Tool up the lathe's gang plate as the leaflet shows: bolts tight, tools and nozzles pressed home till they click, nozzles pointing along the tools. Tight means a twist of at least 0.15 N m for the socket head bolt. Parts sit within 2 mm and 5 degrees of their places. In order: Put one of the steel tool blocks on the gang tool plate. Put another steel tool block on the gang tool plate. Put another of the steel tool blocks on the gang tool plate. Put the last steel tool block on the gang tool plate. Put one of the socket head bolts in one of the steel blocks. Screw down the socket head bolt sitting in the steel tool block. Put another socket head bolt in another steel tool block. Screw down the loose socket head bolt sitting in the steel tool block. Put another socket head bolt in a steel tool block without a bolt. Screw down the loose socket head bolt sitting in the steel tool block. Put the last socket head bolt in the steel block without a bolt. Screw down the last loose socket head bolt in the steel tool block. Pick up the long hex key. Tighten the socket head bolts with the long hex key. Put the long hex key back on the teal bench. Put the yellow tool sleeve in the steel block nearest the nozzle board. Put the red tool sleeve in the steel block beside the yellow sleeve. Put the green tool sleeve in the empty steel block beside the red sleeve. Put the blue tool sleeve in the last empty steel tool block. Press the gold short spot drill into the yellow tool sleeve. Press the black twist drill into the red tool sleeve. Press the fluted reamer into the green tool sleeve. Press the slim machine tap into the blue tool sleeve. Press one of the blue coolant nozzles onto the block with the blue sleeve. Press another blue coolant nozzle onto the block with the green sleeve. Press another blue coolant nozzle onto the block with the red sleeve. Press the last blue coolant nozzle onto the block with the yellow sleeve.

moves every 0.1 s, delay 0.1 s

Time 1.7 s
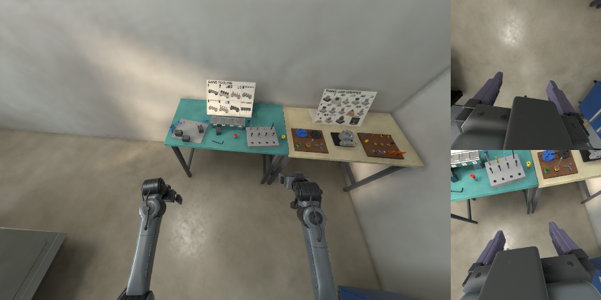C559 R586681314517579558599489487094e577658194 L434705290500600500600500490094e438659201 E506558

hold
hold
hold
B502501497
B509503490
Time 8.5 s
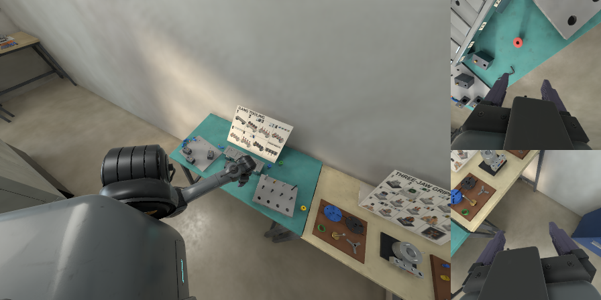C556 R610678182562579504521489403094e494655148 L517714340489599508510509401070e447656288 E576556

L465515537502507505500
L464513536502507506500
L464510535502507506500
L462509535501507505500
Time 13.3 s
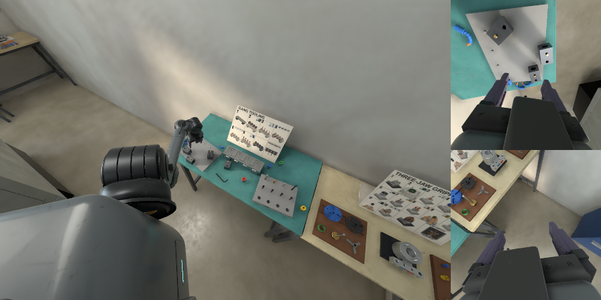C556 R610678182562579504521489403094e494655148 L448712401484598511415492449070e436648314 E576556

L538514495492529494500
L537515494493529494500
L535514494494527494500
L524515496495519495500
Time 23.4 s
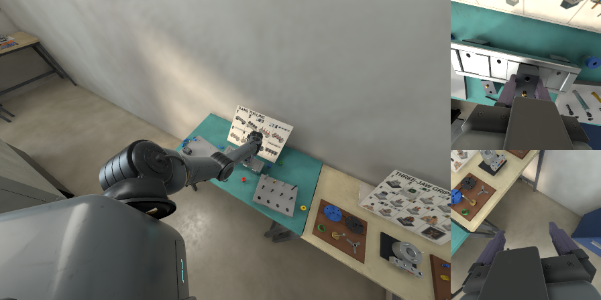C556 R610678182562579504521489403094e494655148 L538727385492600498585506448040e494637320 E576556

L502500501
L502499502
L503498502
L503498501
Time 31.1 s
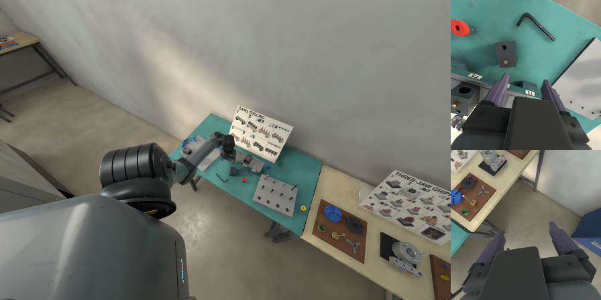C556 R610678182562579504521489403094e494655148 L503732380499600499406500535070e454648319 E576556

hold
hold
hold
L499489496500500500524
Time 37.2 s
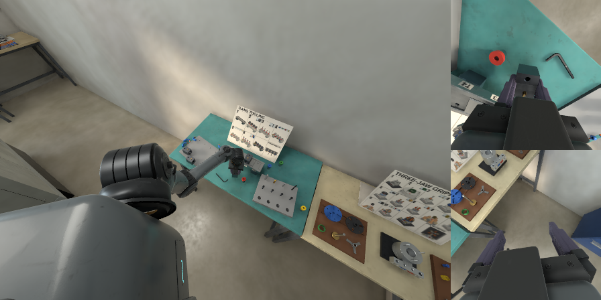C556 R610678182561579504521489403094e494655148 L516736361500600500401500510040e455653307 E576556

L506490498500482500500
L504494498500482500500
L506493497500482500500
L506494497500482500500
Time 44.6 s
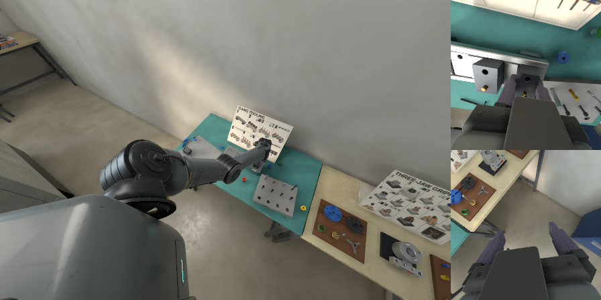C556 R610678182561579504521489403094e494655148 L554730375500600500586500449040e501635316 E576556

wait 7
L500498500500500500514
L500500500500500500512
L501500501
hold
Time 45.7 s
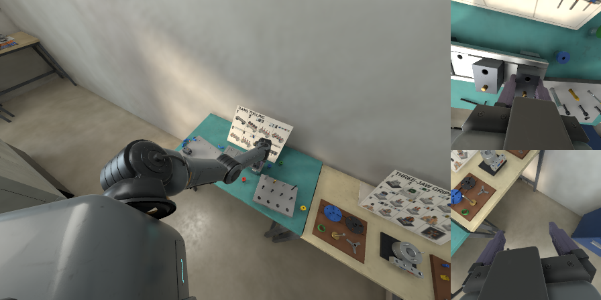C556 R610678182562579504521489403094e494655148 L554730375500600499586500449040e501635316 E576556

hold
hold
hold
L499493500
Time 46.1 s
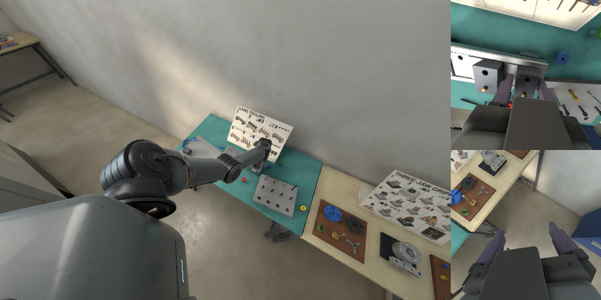C556 R610678182562579504521489403094e494655148 L554730375500600500586500449052e501635316 E576556

L499482500500499500500
L499469500
L500457500
L500458499
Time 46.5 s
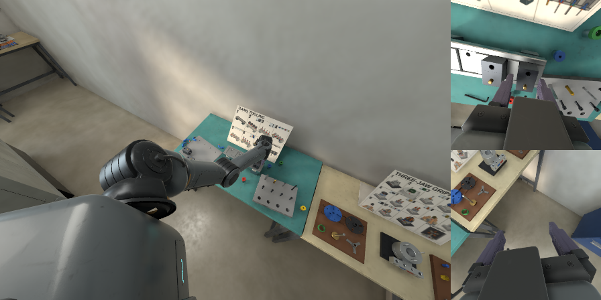C556 R610678182561579504521489403094e494655148 L554722376500600500587500450052e498639313 E576556

L500468499
L500481499
hold
L500499500
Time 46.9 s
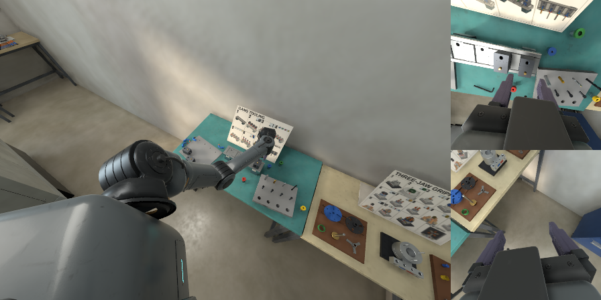C556 R610678182561579504521489403094e494655148 L554707375500600500587500450052e494641312 E576556

hold
hold
B499501504
B497505515
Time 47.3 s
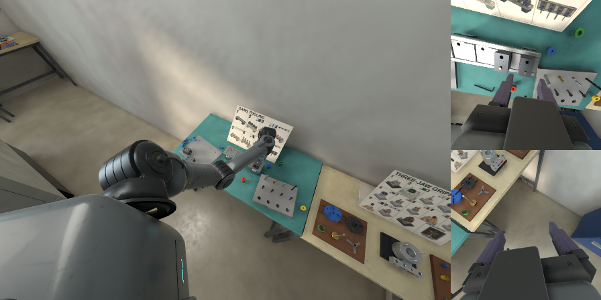C556 R610678182562579504521489403094e494655148 L554707375500600499587500450052e494641312 E576556

B495509529
B492514543
B490517554
B487519562
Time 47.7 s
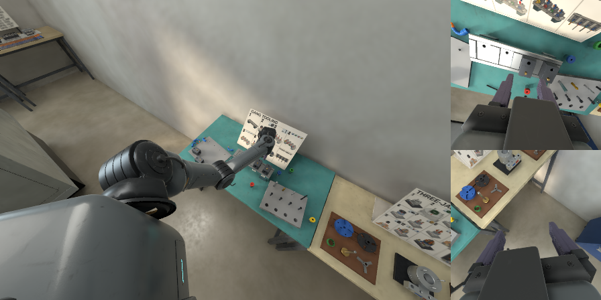C556 R611676186562579505522489403094e494653149 L553705378500600499587500451052e496639313 E576556

B485520568
B485521571
B486521570
B487520566
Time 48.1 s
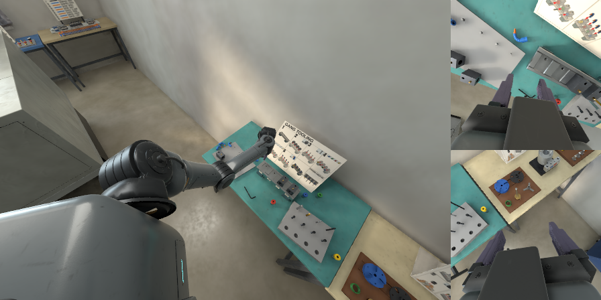C556 R607678189561579505522489403094e490654151 L549706382500600499587500451052e493640316 E576556

B488518559
B490516550
B493512538
B496508524
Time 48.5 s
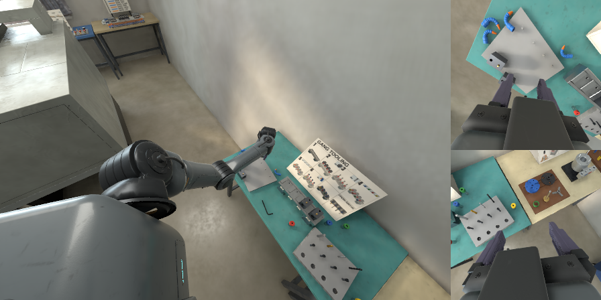C555 R608675190561579505522489403094e491652153 L550704382500600499587500451052e493638317 E576556

B498503510
hold
hold
hold
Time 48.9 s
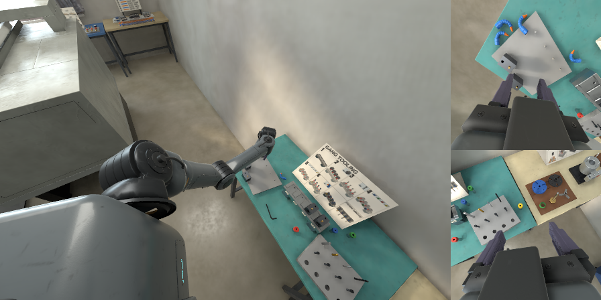C556 R607677181562579503519489402094e490654149 L554706375500600499586500448052e493640313 E576556

hold
hold
hold
L494508494500504500535
L487517488500509500500
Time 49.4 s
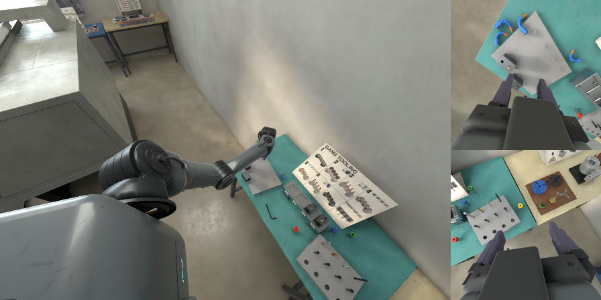C556 R607677181562579503519489403094e490654149 L554705376500600499586500448052e493640313 E576556

L481526482500513500500
L479530480500516500500
L477532478500517500500
L478530479500516500500
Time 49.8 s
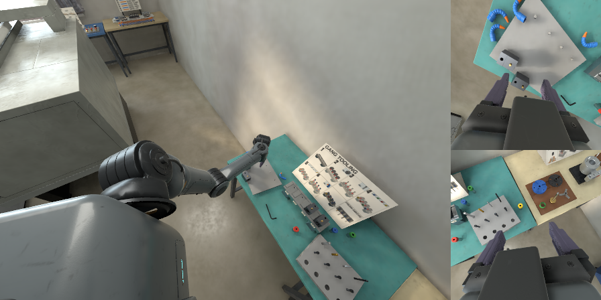C556 R607677181562579503519489403094e490654149 L547716369500600500574500433076e486646306 E576556

L485525487501510499500
L494518494501505499500
L499511498500502500500
L500506499
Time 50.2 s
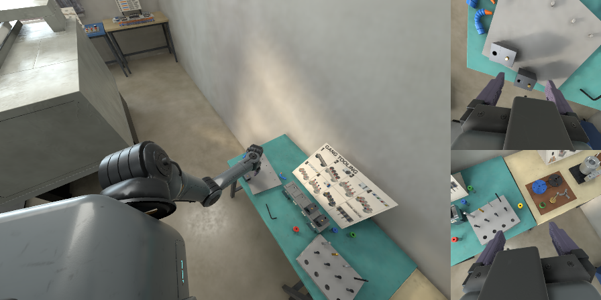C556 R606677181562579503519489403094e490654149 L540727362500600500562500422087e480650300 E576556

hold
hold
L500500500
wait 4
L500500499
hold
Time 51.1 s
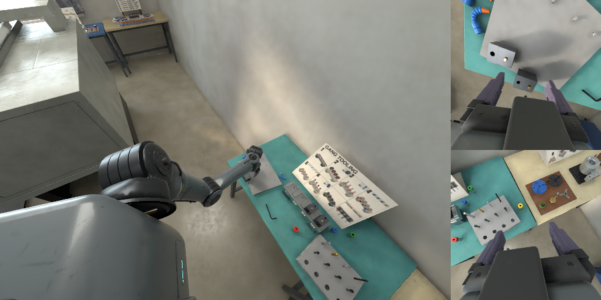C556 R607677181562579503519489403094e490654149 L540728362500600500562500421087e480649300 E576556

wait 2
L499501499500500500486
L499502497
L498503496
L498503496500501500500
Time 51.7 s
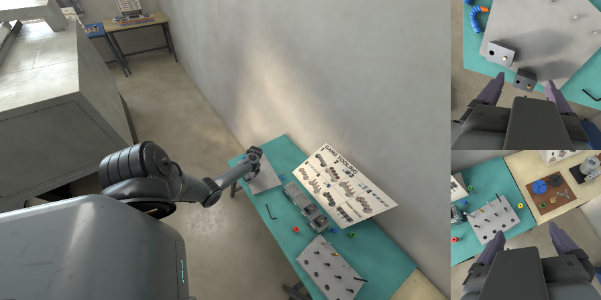C556 R606677181562579503519489403094e490654149 L540729361500600500562500421086e480650299 E576556

L498504497
L499505499
L500506500
L501506500
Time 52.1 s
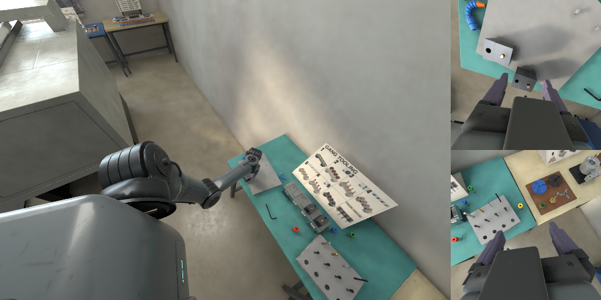C556 R606677181562579503519489403094e490654149 L539731360500600500561500421073e479650298 E576556

L500505500
L500505500
L500506500
L500505501
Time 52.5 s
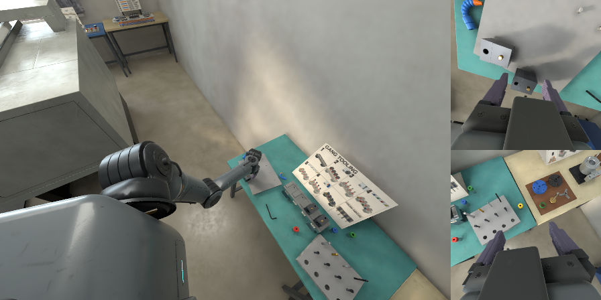C556 R606677181562579503519489403094e490654149 L539733360500600500561500421073e480650299 E576556

L500505501
L500505500
L500505500
L500506500
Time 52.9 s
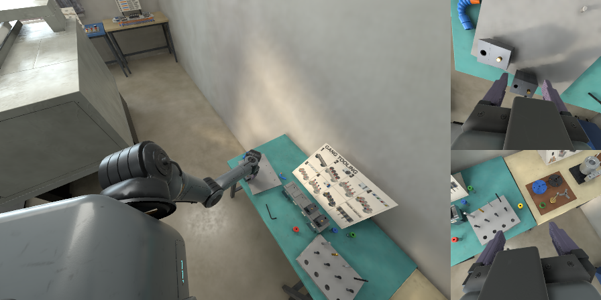C556 R607677181562579503519489403094e490654149 L539736360500600500561500421073e481649299 E576556

L500506500
L500505500
L500506500
L500505500
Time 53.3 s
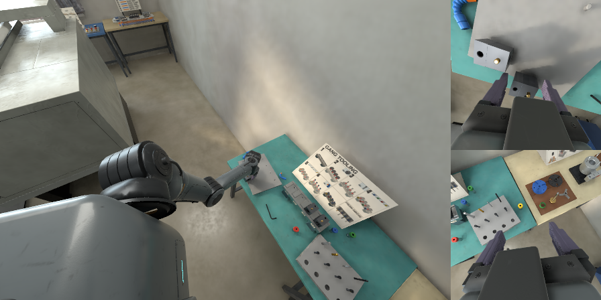C556 R607677181562579503519489403094e490654149 L539738360500600500561500421073e482649300 E576556

hold
L500501500
hold
hold
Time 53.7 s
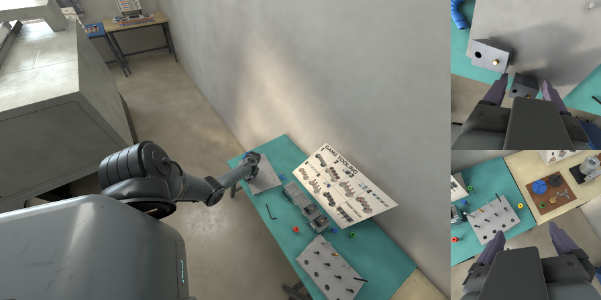C556 R607677181562579503519489403094e490654149 L539740360500600500561500421073e483649300 E576556

hold
L500500500500500500460
L500500500500500500460
L500500500500500500460
L500500500500500500460
L500500500500500500460
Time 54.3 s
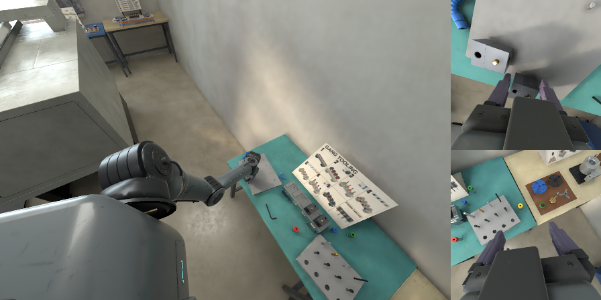C556 R607677181562579503519489403094e490654149 L539740360500600500561500421058e483649300 E576556

L500500500500500500490
L500500500500500500490
L500500500500500500490
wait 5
L501487500
L503474498
L514467494
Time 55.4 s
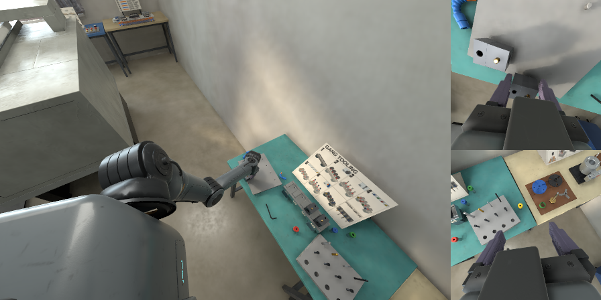C556 R606677181562579503519489403094e490654149 L539736360500600500561500421057e482649300 E576556

L524466490
L526475490
L521487492
L519493491
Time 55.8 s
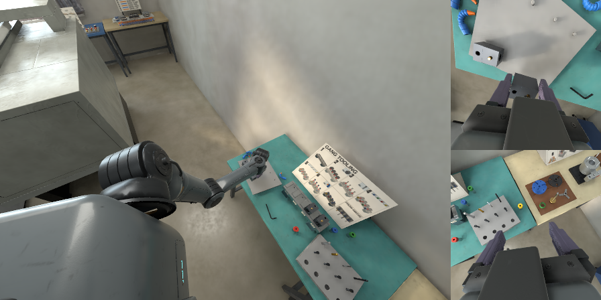C556 R607677181562579503519489403094e490654149 L548725356500600500561500421057e482649298 E576556

L521494490
L523497490
L522502490
L519507491
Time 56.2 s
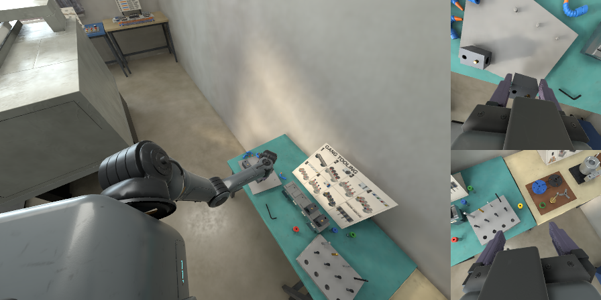C556 R606677181562579503519489403094e490654149 L557725351500600500561500421057e488647299 E576556

L515512493
L509516496
L504519498
L502518500
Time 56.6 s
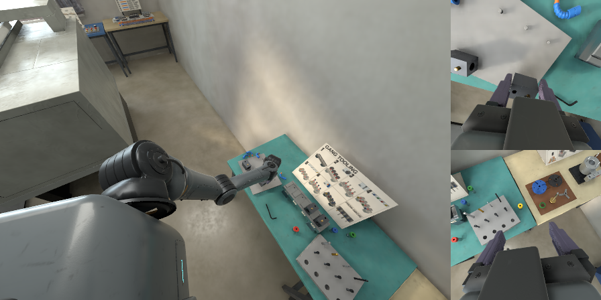C556 R606677181562579503519489403094e490654149 L563732348500600500561500421057e495643300 E576556

L501515500
L500511501
L500507501
L500502501
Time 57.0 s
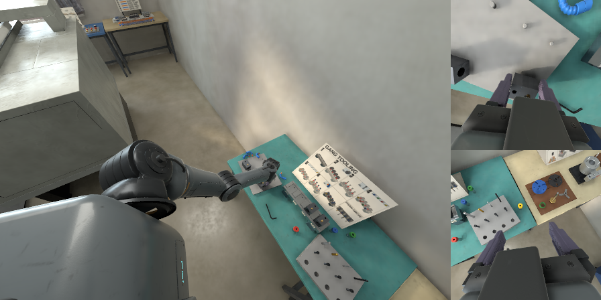C556 R606677181562579503519489403094e490654149 L563739348500600500561500421057e498640302 E576556

hold
hold
L500501500500500500516
hold
hold
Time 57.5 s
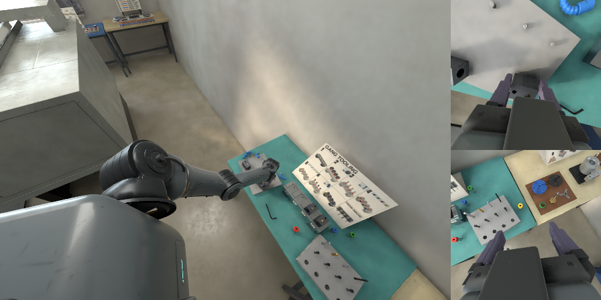C556 R606677181562579503519489403094e490654149 L563740348500600500561500421057e499640303 E576556

hold
hold
hold
L500498500
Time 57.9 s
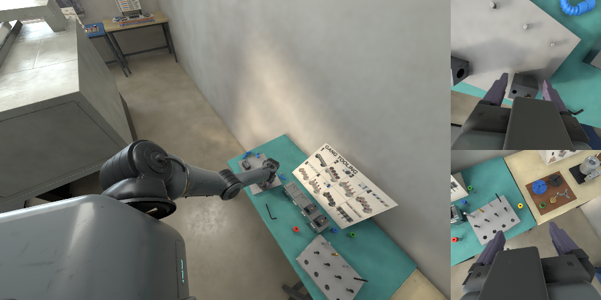C556 R606677181562579503519489403094e490654149 L563740348500600500561500421073e499639303 E576556

L500489500
L500478500
L500467500500500501500
L500459500
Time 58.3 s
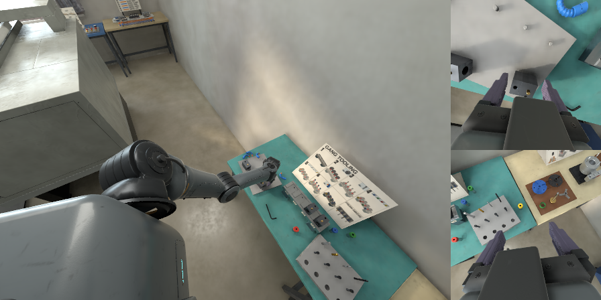C556 R606677181562579503519489403094e490654149 L563735348500600500561500421073e496642301 E576556

L500455500
L500458500
L500467500
L500477500
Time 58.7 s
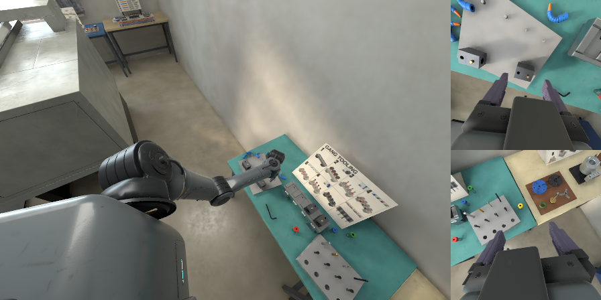C556 R606677181562579503519489403094e490654149 L563716348500600501561500421073e490646299 E576556

L499489500499500500500
hold
L500500500
hold
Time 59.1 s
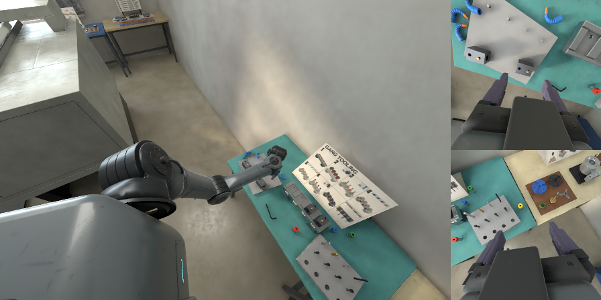C556 R606677181562579503519489403094e490654149 L563710348500600500561500421073e489646300 E576556

hold
R500505500e500505500 L500505500e502504500
R500513500e500513500 L500513500e502512500
R500520500e500519500 L500520500e501519500
R500524500e500521499 L499524500e500521500
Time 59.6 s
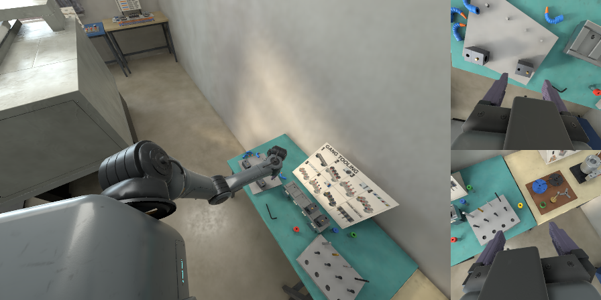C556 R610677182562579504520489403094e493654150 L565710349500600500562500421073e491646301 E576556

R500524500e499521499 L500524500e500521500
R500520500e500521500 L500520500e500521500
R500513500e501518501 L500513500e499518501
Re501509501
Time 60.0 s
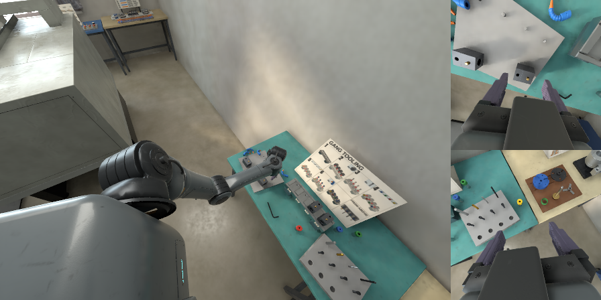C556 R608680188562579503520489403094e492656155 L564713354500600500562500421073e491648306 E576556

hold
hold
hold
hold
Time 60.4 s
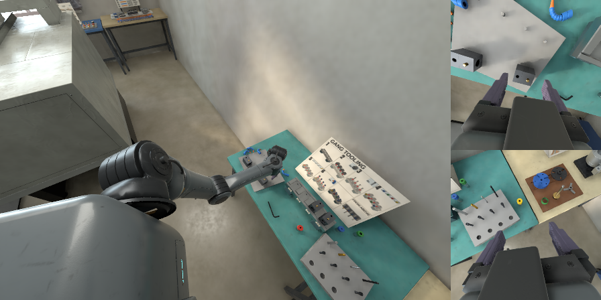C556 R609674181562579503520489403094e492652149 L565708348500600500561500421073e491644300 E576556

L501499500501507501497
L502498500502514502500
L502498501502517502507
L503498501502517502500
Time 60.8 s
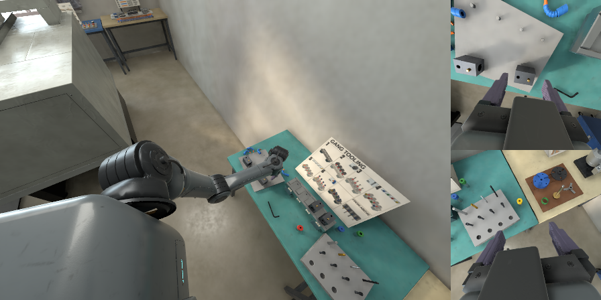C556 R609675181562579503520489403094e492652149 L565707348498600502550503413071e491644301 E576556

L503499500502517502500
L502499500502518502500
L501498501502517502500
L502498500502517502500
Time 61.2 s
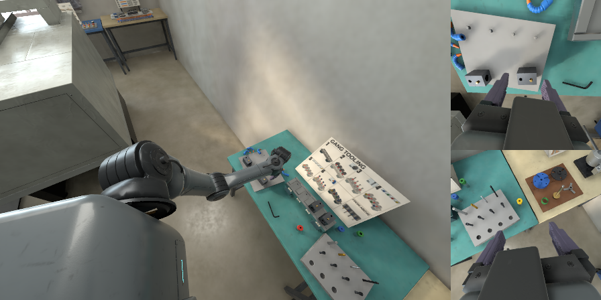C556 R609675181562579503520489403094e492652149 L566706348496600506524507403070e490644303 E576556

L502499499501517503500
L500499499501516503500
L500499500502515503500
L499500499502515503500
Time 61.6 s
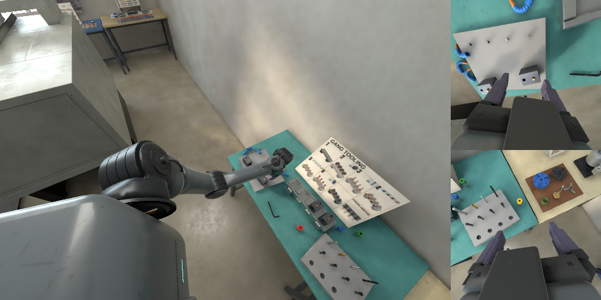C556 R609675181562579503520489403094e492652149 L567706348494599510499510400070e489643305 E576556

L499500499501516503500
L498500499501517504500
L498500499501517504500
L498500499501517504500
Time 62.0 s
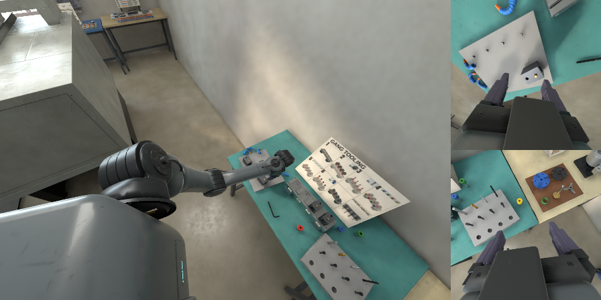C556 R609675181562579503520489403094e492652149 L566706347491599514473511404070e487644307 E576556

L497500498502516504500
L497500498502515504500
L497501499501515505500
L497501499501516505500
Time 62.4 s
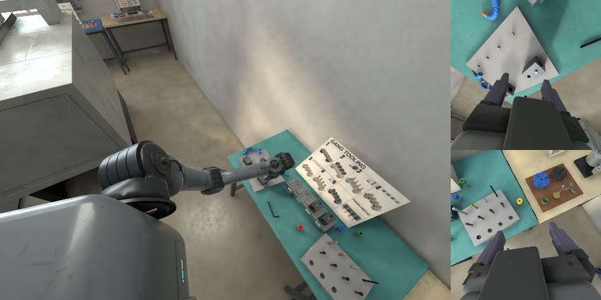C556 R609675181562579503520489403094e492652149 L565706347489598519450511414070e485644309 E576556

L496500499501516505500
L494501499501516505500
L494501499501516505500
L494501499501517506500
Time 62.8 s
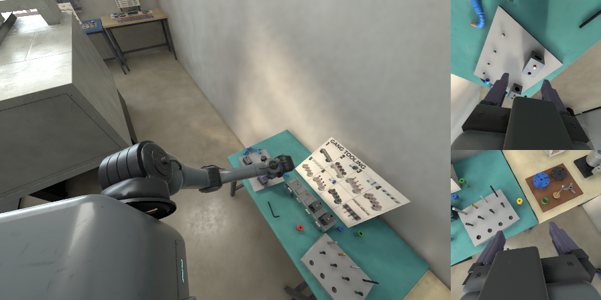C556 R609675181562579503520489403094e492652149 L563706346486596524429507430070e483644311 E576556

L495501499501517506500
L495502500501515506500
L495506500501511504500
L497510499500506502500
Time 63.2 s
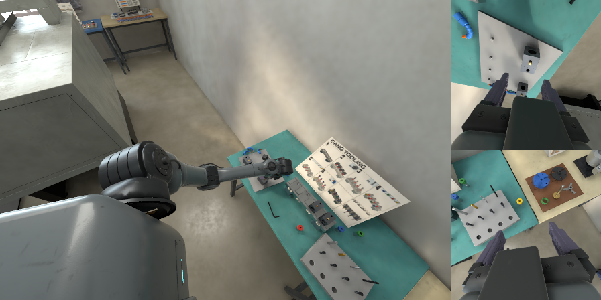C556 R609675181562579503520489403094e492652149 L560707346484594529414501449070e481644313 E576556

L499509499500503501500
L500505500
L500502500500501500500
hold
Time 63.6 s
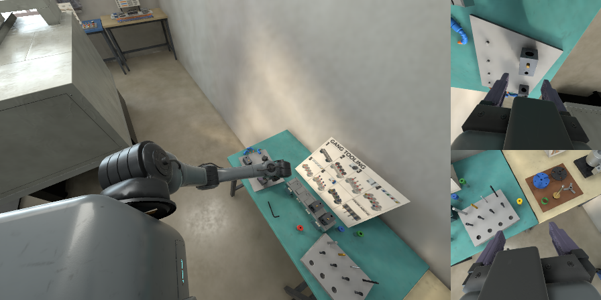C556 R609675181562579503520489403094e492652149 L560710346484594530412500453070e481644313 E576556

L500500500
hold
hold
L500507501500497500486
L500515501500495500500
